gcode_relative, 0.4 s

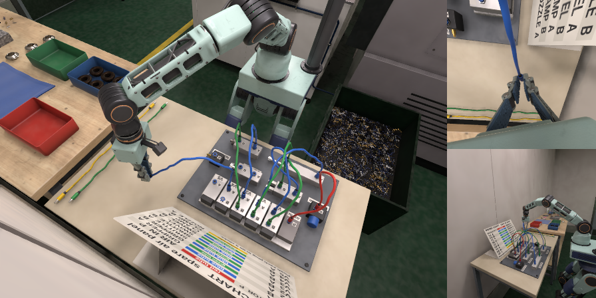R 636 -140 982, 3 2 -100, 93 36 3, 11. Base. Camera 860 223 1651, -51 -25 -82, -49 87 4

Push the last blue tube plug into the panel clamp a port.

G91 G1 X-54.5 Y63.1 Z13.4 A14.8 B5.3 C-1.1 S0.0
